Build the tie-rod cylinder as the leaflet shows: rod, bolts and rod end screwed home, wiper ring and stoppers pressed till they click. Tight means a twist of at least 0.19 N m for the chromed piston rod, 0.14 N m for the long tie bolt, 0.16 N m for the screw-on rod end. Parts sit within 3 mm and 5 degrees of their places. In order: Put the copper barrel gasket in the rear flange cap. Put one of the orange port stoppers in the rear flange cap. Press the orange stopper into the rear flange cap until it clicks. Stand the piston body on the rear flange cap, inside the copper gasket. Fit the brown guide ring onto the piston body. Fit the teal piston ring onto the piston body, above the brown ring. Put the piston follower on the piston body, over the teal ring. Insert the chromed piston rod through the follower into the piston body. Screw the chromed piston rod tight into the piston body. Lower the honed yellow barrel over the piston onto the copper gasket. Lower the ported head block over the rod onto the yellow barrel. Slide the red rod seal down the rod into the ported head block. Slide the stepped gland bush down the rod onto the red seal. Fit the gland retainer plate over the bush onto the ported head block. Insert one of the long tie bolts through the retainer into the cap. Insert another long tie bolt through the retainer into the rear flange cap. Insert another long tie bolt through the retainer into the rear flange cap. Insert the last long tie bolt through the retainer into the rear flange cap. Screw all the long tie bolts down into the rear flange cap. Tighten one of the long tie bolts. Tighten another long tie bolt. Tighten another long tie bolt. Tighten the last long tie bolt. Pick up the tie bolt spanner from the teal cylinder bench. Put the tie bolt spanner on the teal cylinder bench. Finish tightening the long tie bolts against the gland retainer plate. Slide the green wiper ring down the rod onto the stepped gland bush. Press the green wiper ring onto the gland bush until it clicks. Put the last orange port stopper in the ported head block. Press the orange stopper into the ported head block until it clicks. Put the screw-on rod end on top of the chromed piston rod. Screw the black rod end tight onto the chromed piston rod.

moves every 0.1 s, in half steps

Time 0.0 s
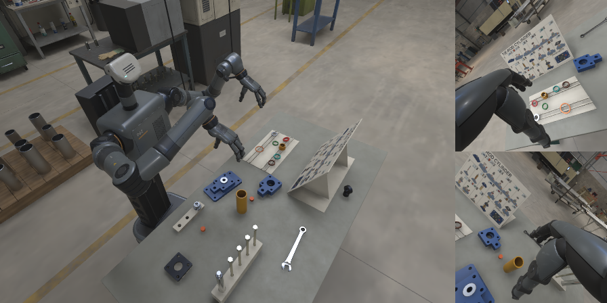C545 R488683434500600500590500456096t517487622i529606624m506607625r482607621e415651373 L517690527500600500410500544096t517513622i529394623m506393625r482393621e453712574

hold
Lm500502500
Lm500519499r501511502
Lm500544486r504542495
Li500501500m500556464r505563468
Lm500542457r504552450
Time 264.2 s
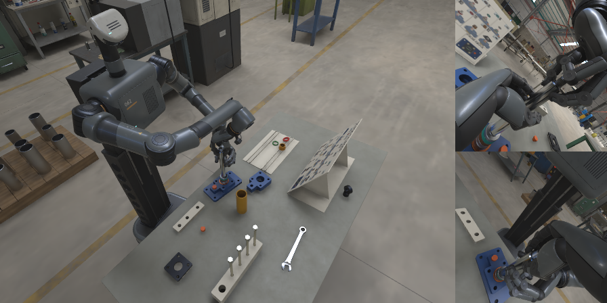C545 R478705452499600500404500527017t517530623i525561624m506565624r487541558e435644398 L477719451459503409409499541028t517476624i526431625m506431625r487459561e424691573

L493512487r500501505
Lr500501504
Rm500494498r500501499 L498502498
Lr500500501
Lr500500501
R500500502500506500500
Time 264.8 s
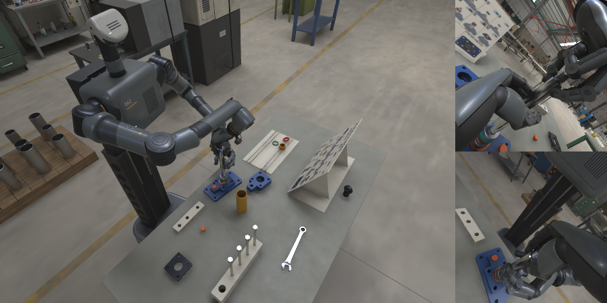C545 R478705452499600500404500528017t517530623i525561624m506565624r486543556e435644398 L477721450459503409409499541028t517475624i526431625m506431625r487460566e424692571

R498500502500538500500
R498500500500574498500
R498502498500594498500t501512497e457506425
R496502499502598500500t502514496i499493498m500493497
R496502501502598500500t502516496m500492497
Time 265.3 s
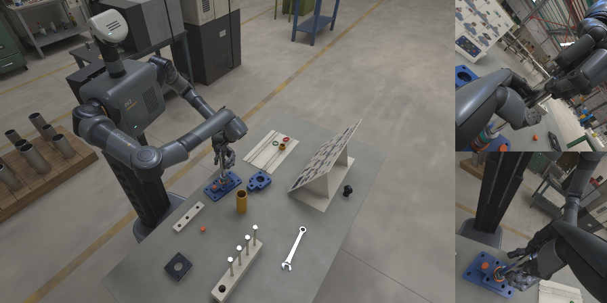C545 R478705452500600500448500585016t516530623i525561624m506564624r486543556e426645384 L476721449459503409409499541028t517475624i526431625m506431625r487460567e424692572

R498502502500598500500t502517495i499492497e439490428
R498502502500598500500m500492497
R498502502500598498500
R498502502500594498500
R498502502502588498500e459494469
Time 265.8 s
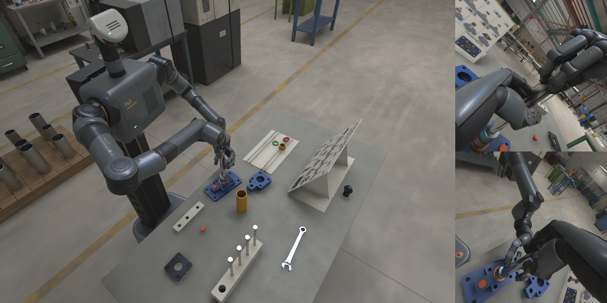C545 R478705453499600499534502594016t516530623i525560624m506564624r486543556e412641368 L476720450459503409409499541028t517475624i526431625m506431625r487460567e424692572

R500502502502586498500
R501502504502584500500
R501502504500586500500e482562501
R503502504500592498500
R503502504500598498500
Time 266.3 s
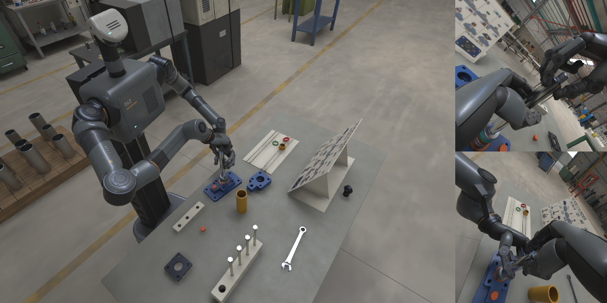C545 R478705453499600500588501547016t516530623i525560624m506564624r486543556e406652367 L476720450459503409409499541028t517475624i526431625m506431625r487460567e424692571

R502500502498598498500e531554543
R504500501498598498500
R504500501498600498500
R502500502498584498500t504517495i499493498e545536565
R500500500498544498500
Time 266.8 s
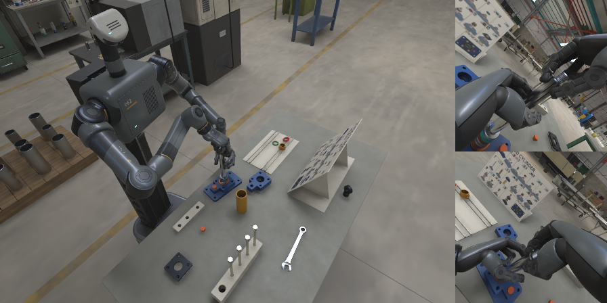C545 R479706454500600501591500458016t516530623i525560624m506564624r486543556e416665381 L477721450459503409409499541028t517475624i526431625m506431625r487460567e424692572

R500500500498514500500
Rt503512496i500495498m500493497
Rt502511497m500494498
Rt501507498i500497499m500496498
Rt500501500i500499500m500499500
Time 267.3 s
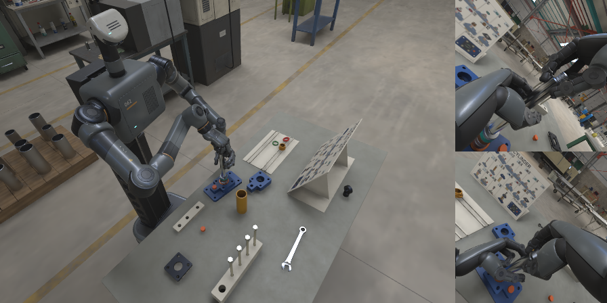C545 R479706453500600500590500456017t517529623i525561624m506565624r486543556e417666383 L477721450459503409409499541028t517475624i526431625m506431625r487460567e424692572

R498498500498498500500t500499500i500501500m500501500
R498498500500492500500t500499500i500501500m500501500
R500500500500476500500t500499500i500502500m500502500
R498500500500442500500t500498500i500503500m500502500
R496500499500414500500t500493500i501509500m500508500r500499503
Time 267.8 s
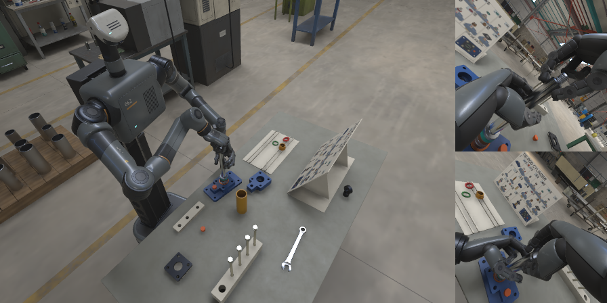C545 R479706454499600499599500485023t517527623i525564624m506568624r486543556e414663378 L477721450459503409409499541028t517475624i526431625m506431625r487460567e424692572

R495500497502404502500t500491500i501511500m500509500r500499505e455450437
R497498496502404502500m500506500r500499505
R498498498502404500500r500499506
R500498498502406500500r500499505
R500500498502410500500r500499504
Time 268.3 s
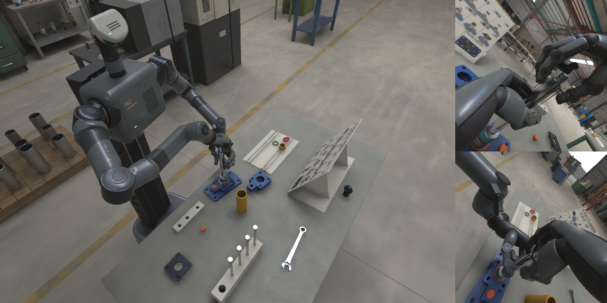C545 R478706453500600499573501568039t516519623i526574624m506575624r487541565e407649366 L476720450459503409409499541028t517475624i526431625m506431625r487460567e424692572

R499498496502414502500i500501500
R501498496500418502500r500500501
R502498498500418502500
R500498500502412502500
R500496500502406502500
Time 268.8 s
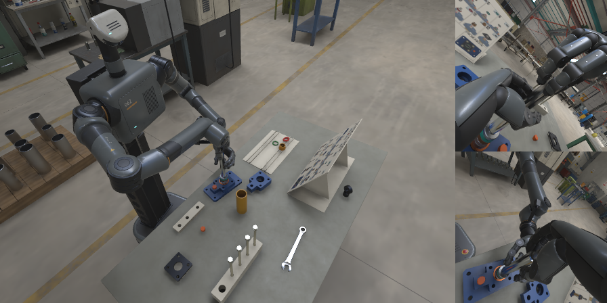C545 R478706452500600499511501599040t516518623i526575624m506575624r487540566e414641370 L476721450459503409409499541028t517475624i526431625m506431625r487460567e424692572

R500498500502404502500
R502498500500402502500
R502498500500402502500e561506574
R502498500498402502500
R502500500498404502500
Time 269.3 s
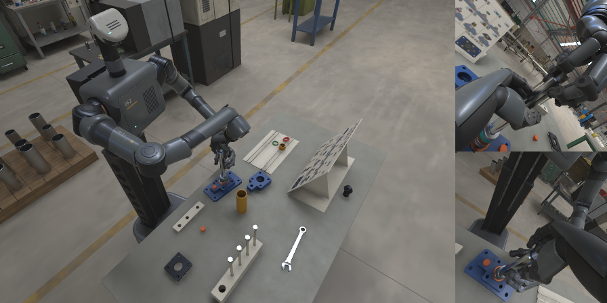C545 R478706452500600500422500563040t516518623i526575624m506575624r487540566e429645387 L477721450459503409409499541028t517475624i526431625m506431625r487460567e424692571

R500500500498404502500e543490575
R500498500498432502500
R500498500498470500500
hold
hold
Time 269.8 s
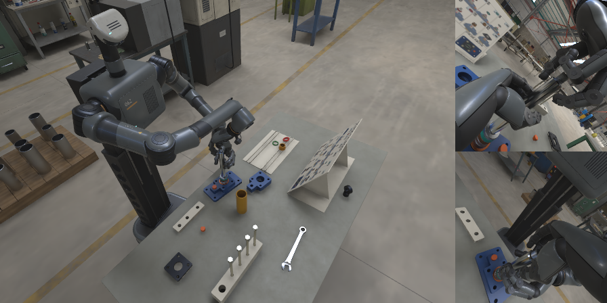C545 R478705452500600500404500527040t516518623i526575624m506575624r487540566e435643398 L476721450459503409409499541028t517475624i526431625m506431625r487460567e424692572

hold
hold
Rt500504500i500497500m500497500
Rt500505500i500496500m500495500
hold
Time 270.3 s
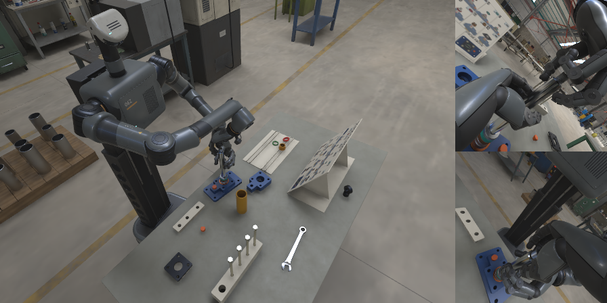C545 R478705452500600500404500528033t517522623i526572624m506572624r487540566e435643398 L477721450459503409409499541028t517475624i526431625m506431625r487460567e424692572

Rt500504500i500496500m500495500
Rt500503500i500496500m500495500
Rt500503500
Rt500504500i500496500m500495500
Rt500504500i500496500m500495500
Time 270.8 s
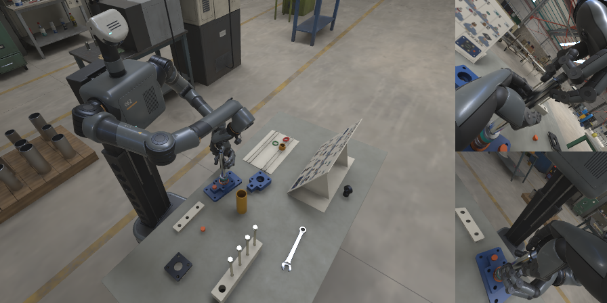C545 R478705452500600500404500528024t517526623i525568624m506566624r487540566e435643398 L477721450459503409409499541028t517475624i526431625m506431625r487460567e424692572

Rt500504500
Rt500499500i500496500m500501500
Rm500501500
Ri500496501
Rt500502500i500501500m500499500
Rt501509499i500498499m500496499r500500499
R500500500500512500500t501511498i500497498m500495498r500500497
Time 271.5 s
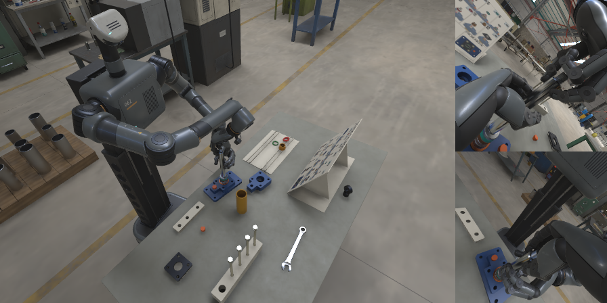C545 R478705452500600500404500528020t517527624i525563625m506564625r487540566e435643398 L476721450459503409409499541028t517475624i526431625m506431625r487460567e424692572

R498500500500548500500i500496499
R498500500500582500500t501510497i500495499m500494498r500500497e465506437
R496502501500596500500t502512497i500495499m500494498r500500497
R496502501502598500500t502513496i500494498m500493497e446502423
R496502503502598500500t502515496i499493498m500493497r500500497
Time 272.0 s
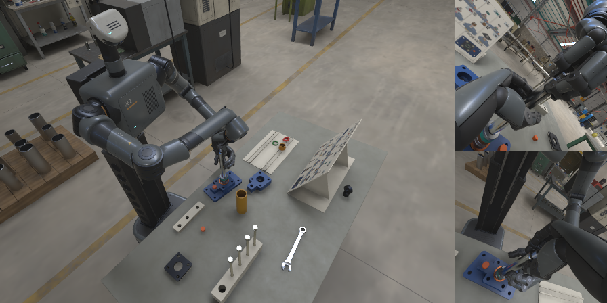C545 R478706452500600499445500583017t516529623i525562624m506563624r487541561e426645383 L476721449459503409409499541028t517475624i526431625m506431625r487460567e424692571

R496502503500598500500t502517495m500492497
R496502503500598498500r500501497e443478440
R498502502500596498500
R498502502502590498500r500501498
R499502504502584500500e464500474
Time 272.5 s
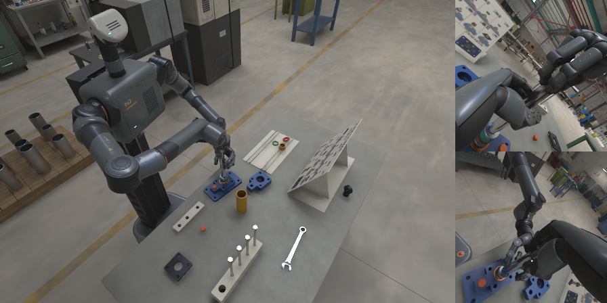C545 R478706452499600499523502597017t516529623i525562624m506563624r487541558e412639368 L476721450459503409409499541028t517475624i526431625m506431625r487460567e424692572

R499502504502582500500
R501502504500582498500t504517495r500501499
R499502504500584498500
R501500506500590498500
R503500506500596498500
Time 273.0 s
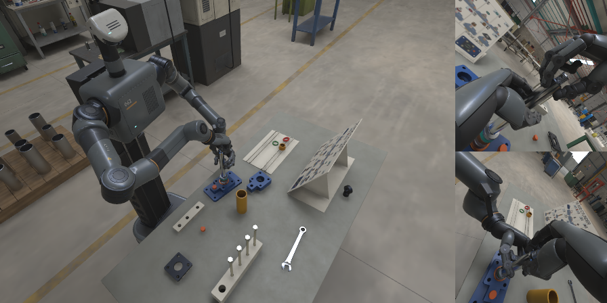C545 R478706453499600500585501553017t516530623i525562624m506563624r486543557e407650366 L476721450459503409409499541028t517475624i526431625m506431625r487460567e424692571

R503500504500598498500
R502500502498600498500
R504500501498600498500e552546569
R503500504498580498500
R501500504498540498500
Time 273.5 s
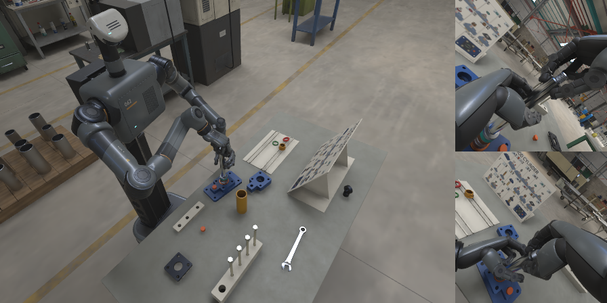C545 R479706453500600501594501466017t516530623i525562624m506563624r486543557e417664381 L476721450459503409409499541028t517475624i526431625m506431625r487460567e424692571

R500500500498510500500
hold
hold
Rt502512497i500495499m500494498
R501498504t500503499i500499499m500498499
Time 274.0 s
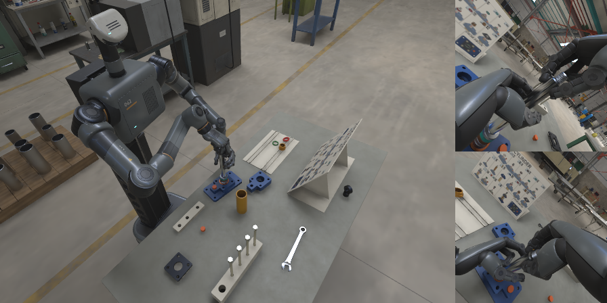C545 R479706453500600500590500456017t516530623i525562624m506564624r486543557e417665382 L476721449459503409409499541028t517475624i526431625m506431625r487460567e424692572

R500498502500494500500t500499500i500501500m500501500
R500498500500484500500t500499500i500501500m500501500
R498500498500452500500t500498500i500502500m500502500e478474461
R496500499500420500500t500498500i500502500m500502500
R496500499500408502500t500494500i501507500m500506500r500499502
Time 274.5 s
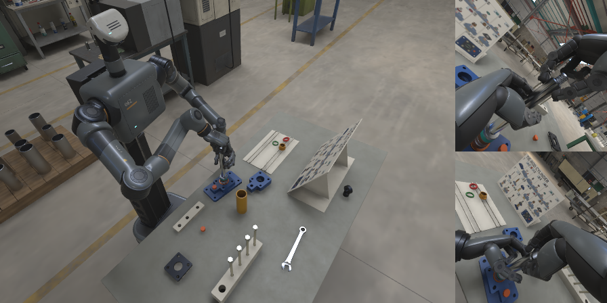C545 R479706454500600499599500490022t516527623i525564624m506567625r486543557e413660375 L477721450459503409409499541028t517475624i526431625m506431625r487460567e424692572

R496500499502404502500t500493500i501509500m500508500r500499505e459450449
R498500498502404500500r500498506
R497500496502404500500m500503500r500498506
R499500496502410502500i500502500r500499505
R501498496502416502500r500500504
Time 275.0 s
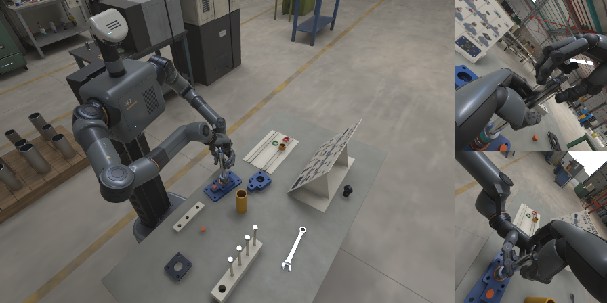C545 R478706453500600499571501570037t516520623i526573624m506574625r487540564e408644365 L476721450459503409409499541028t517475624i526431625m506431625r487460567e424692571

R501500496502420502500
R499500496500422502500
R500498498500418502500
R500498500502410502500
R500498500502404502500
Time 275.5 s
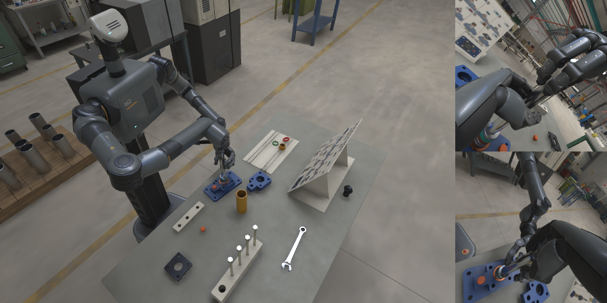C545 R478706452500600499501501600038t516520623i526574624m506574625r487540567e416640371 L476720450459503409409499541028t517475624i526431625m506431625r487460567e424692571

R500500498500404502500
R500500500500404502500
R500498500500402502500e562504578
R502498500498402502500
R502500500498404502500
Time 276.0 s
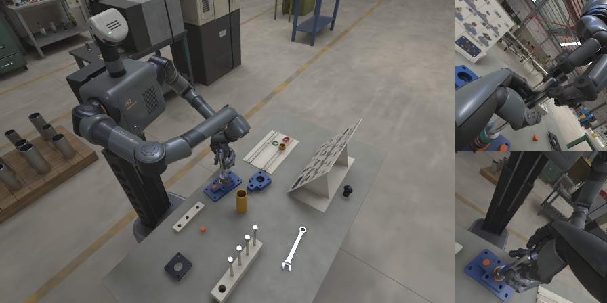C545 R478706452501600500428500569038t516520623i526574624m506574625r487540567e430644389 L477721450459503409409499541028t517475624i526431625m506431625r487460567e424692571

R502500500498416502500e533492565
R500498498498452500500
R500498498498484500500
R498500498
hold
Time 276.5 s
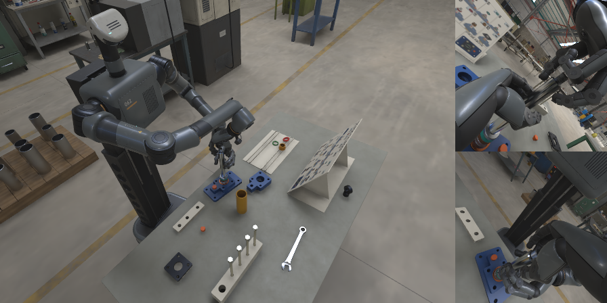C545 R478706452500600500404500527038t516520623i526574624m506574625r487540567e435643398 L476721450459503409409499541028t517475624i526431625m506431625r487460567e424692572

hold
Rt501501500m500499500
Rt501505500i500496500m500495500
Rm500495500
Rt500504500i500496500m500495500
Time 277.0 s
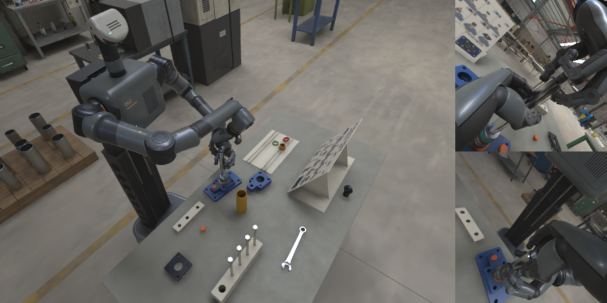C545 R478706452500600500404500527031t517523623i526571624m506570625r487540567e435643398 L477721450459503409409499541028t517475624i526431625m506431625r487460567e424692572

Rt500504500i500496500m500495500
Ri500496500m500495500
R500500500t500503500i500496500m500495500
Rt500503500i500496500m500495500
Rt500504500i500496500m500494500
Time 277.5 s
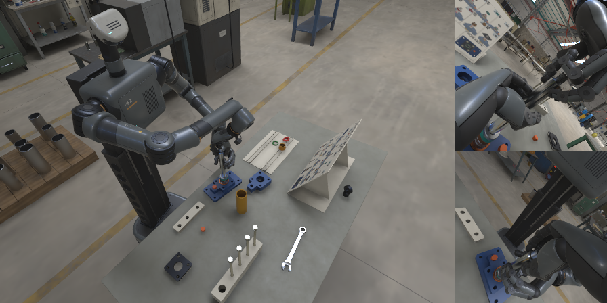C545 R478706452500600500404500527021t517527624i525566624m506564625r487540567e435643398 L477721450459503409409499541028t517475624i526431625m506431625r487460567e424692572

Rt500499500i500496500m500500499
Ri500496500
Ri500496500
Rt500507499i500499500m500495499
Rt501514497i500496498m500492498r500500497
R500500500500502500500t501513497
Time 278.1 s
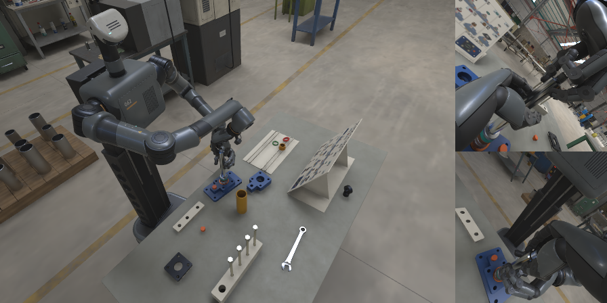C545 R478706452500600500404500527018t517528624i525562625m506563625r487540566e435643398 L476721450459503409409499541028t517475624i526431625m506431625r487460567e424692572

R500502500500530500500t501513497i500495498m500492498r500500497
R498502500500568500500i500494498m500492497r500500497
R496502499500590500500t501514496r500500497e460504428
R496502501500598498500t501516495i499493498m500491496r500500497
R498502502500600498500t502518495m500490496r500500497e444496423
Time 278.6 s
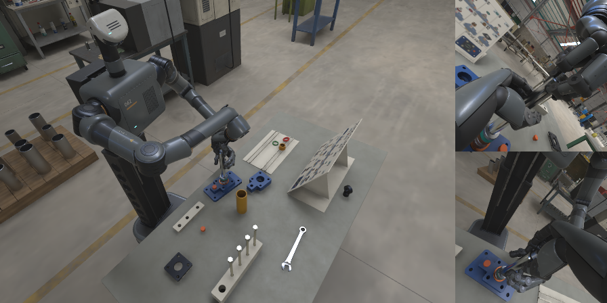C545 R478706452500600499430500571017t517528623i525562624m506562625r487540561e427644385 L477721450459503409409499541028t517475624i526431625m506431625r487460567e424692572

R498502502502598500500i499493498
R498502502502598500500r500501497e440480434
R498504502500598500500
R498504500500592500500
R498504502502584498500r500501499
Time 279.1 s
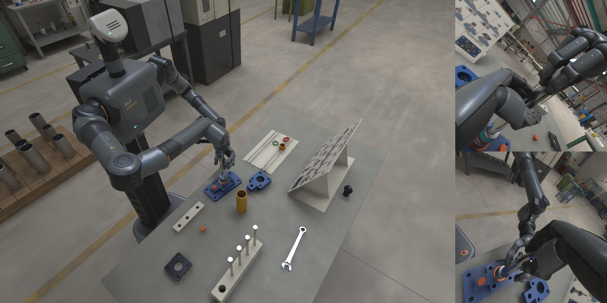C545 R478706452499600499522501598017t517529623i525562624m506562624r487541557e414638369 L476720450459503409409499541028t517475624i526431625m506431625r487460567e424692571

R498504502502580498500e467508478
R497502505502580500500
R499502504500582500500
R499504504500588498500
R501502504500594498500
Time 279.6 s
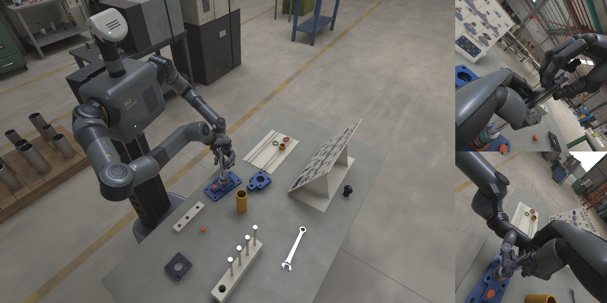C545 R478706453499600499584501554016t517529623i525561624m506562624r486542557e408646366 L476721449459503409409499541028t517475624i526431625m506431625r487460567e424692571

R501502504500598498500
R503502504500598498500e538556548
R503502504500598498500
R504502501498596498500
R500500502498566500500e537528552
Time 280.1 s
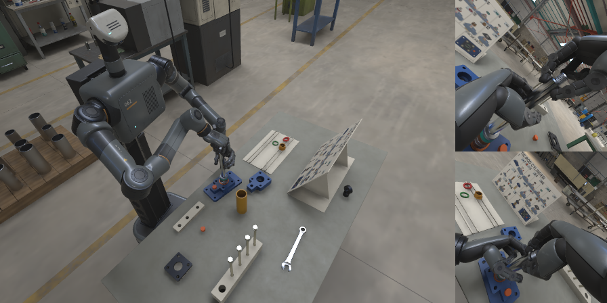C545 R479706453500600501594500467016t517529623i525561624m506562624r486542557e416662379 L476721450459503409409499541028t517475624i526431625m506431625r487460567e424692572

R499500504498526500500
hold
hold
Rt501515495i500494498m500491496r500501500
Rt500506499i500498500m500496499
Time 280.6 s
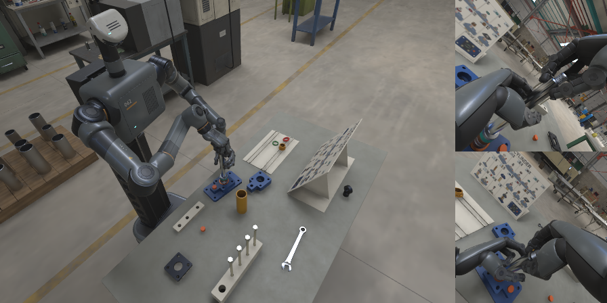C545 R479706453500600500590500456016t517529623i525561624m506562625r486542557e418662382 L476721449459503409409499541028t517475624i526431625m506431625r487460567e424692572

Rt500499500i500501500m500501500r500499500
R500500500t500499500i500501500r500499500
Rt500499500i500502500m500502500
Rt500498500i500502500m500502500
Rt500496500i500505500m500505500
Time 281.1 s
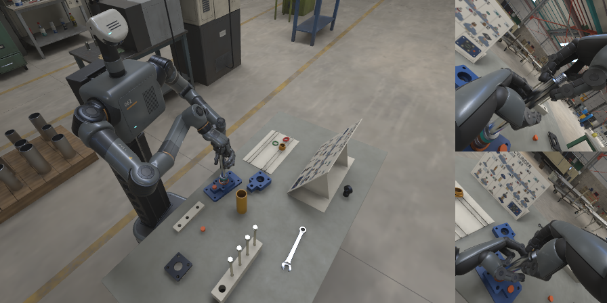C545 R479706453500600500590500456022t517527624i525564624m506565625r487542557e418662382 L476721450459503409409499541028t517475624i526431625m506431625r487460567e424692572

Rt500492500i501509500m500511499r500499505
Rt500494500m500511499r500498506
Ri501506500m500506500r500498506
Rm500500501r500500505
Rm500498500r500500504
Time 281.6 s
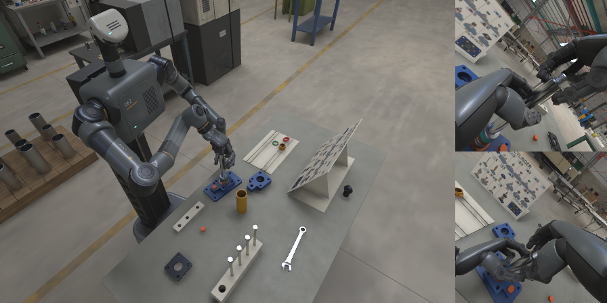C545 R479706454500600500590500456038t517520624i526574624m506576625r487540563e418663382 L476721450459503409409499541028t517475624i526431625m506431625r487460567e424692572

hold
R500500500500496500500
R500500500500488500500r500500501
R498500500500458500500
R498500498500426500500
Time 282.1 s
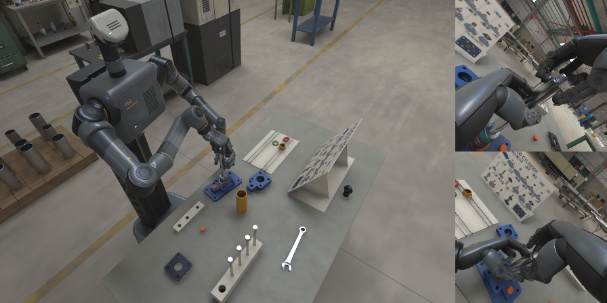C545 R479706454500600499595500470038t517519624i526574624m506574624r487540567e416661379 L477721450459503409409499541028t517475624i526431625m506431625r487460567e424692572

R495500497500408502500e453456438
R495500497502404502500
R498498498502404500500e467440456
R498498498502404500500
R500500498502408502500
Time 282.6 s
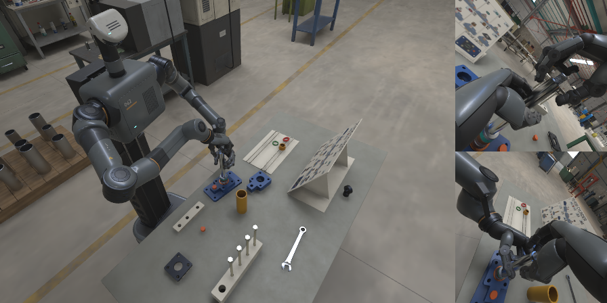C545 R478706453499600499584501555038t517519624i526574624m506574624r487540567e408646366 L476721450459503409409499541028t517475624i526431625m506431625r487460567e424692572

R502498498502416502500
R501498496502420502500
R501498496502422502500
R500498498502422502500
R500498500502416502500
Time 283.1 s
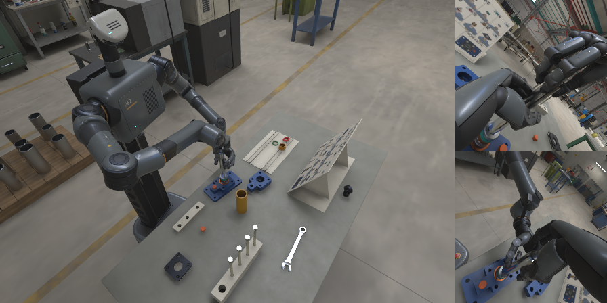C545 R478706452500600499523501597038t517519624i526574624m506574624r487540567e414636369 L476721450459503409409499541028t517475624i526431625m506431625r487460567e424692572

R500498500502408502500
R500498500500404502500
R502498500500402502500
R502498500500402502500
R500498500500402502500e556498577
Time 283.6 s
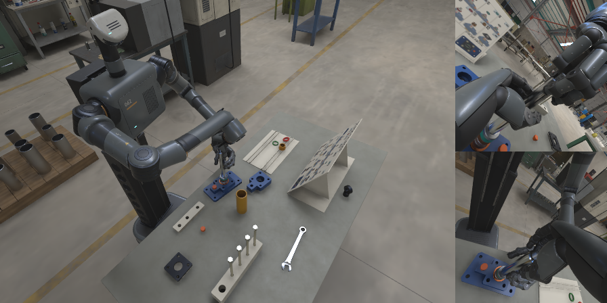C545 R478706452500600500439500579038t517519624i526574624m506574624r487540567e427643384 L477721450459503409409499541028t517475624i526431625m506431625r487460567e424692572

R502498500500402500500
R502498500498408500500
R500500500498440502500
R500500500498476502500
hold
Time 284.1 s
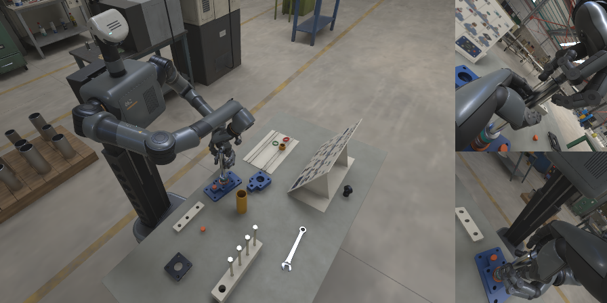C545 R478706452499600500404499528038t517519624i526574624m506574624r487540567e435643398 L477721450459503409409499541028t517475624i526431625m506431625r487460567e424692572

hold
hold
Rt500503500i500499500m500498500
Rt500505500i500496500m500496500
Rt500505500m500496500
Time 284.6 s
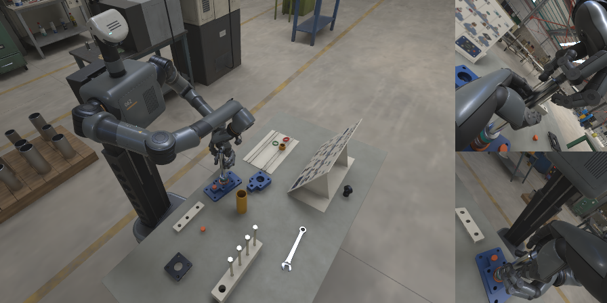C545 R478706452499600500404499528034t517522624i526573624m506572624r487540567e435643398 L477721450459503409409499541028t517475624i526431625m506431625r487460567e424692572

Rt500505500i500496500m500496500
Rt500504500i500496500m500496500
Rt500504500i500496500m500496500
Rt500504500i500496500m500496500
Rt500504500i500496500m500496500
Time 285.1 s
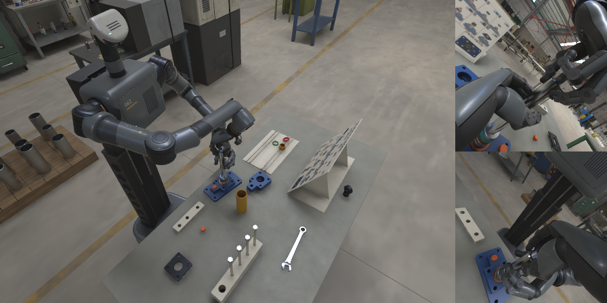C545 R478706452499600500404499528022t517527624i525566624m506566624r487540567e435643398 L477721450459503409409499541028t517475624i526431625m506431625r487460567e424692572

Rt500499500i500496500m500496500
Ri500496500m500501500
Ri500496500m500501500
Ri500498500
Rt500507498m500497499r500500499
Rt501511498i500497499m500495499r500500497
R500500500500504500500t501510498
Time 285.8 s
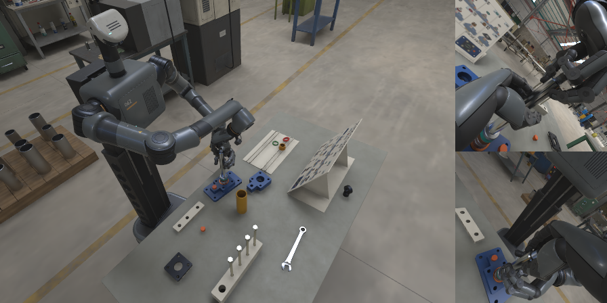C545 R478706452499600500404499528018t517528623i525562625m506564624r487540566e435643398 L477721450459503409409499541028t517475624i526431625m506431625r487460567e424692572

R498500500500536498500t501510498i500495498m500495499r500500497e491496475
R496500503500574498500t501511497i500494498m500494498r500500497
R496502501500594500500t501513497r500500497
R496502499502600500500t502515496i499493498m500493497r500500497e450500422
R498502500502600498500t502517495m500492497r500500497
